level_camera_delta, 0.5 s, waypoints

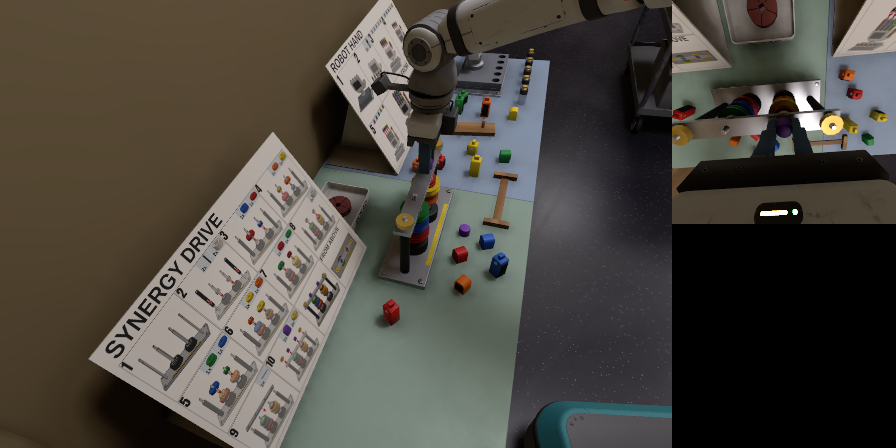R 110 485 583, -1 100 0, 38 0 93, 21. Camera 638, -9 73 67, 99 12 0

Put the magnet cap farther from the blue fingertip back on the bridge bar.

R501496500500500500517
